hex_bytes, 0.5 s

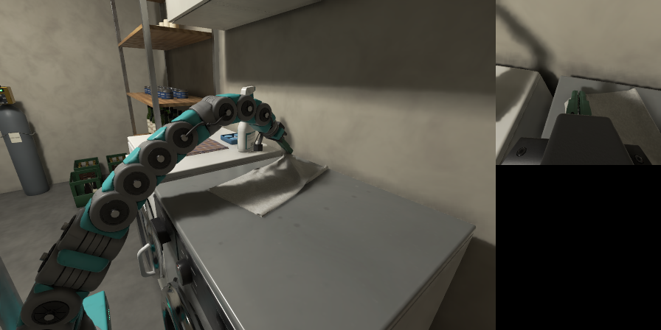R 163 261 831, 59 66 46, 62 0 -78, 2. Camera 1155, 1 37 93, 100 -2 0

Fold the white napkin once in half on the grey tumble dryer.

7EB7F48158BC7EC75EFFF
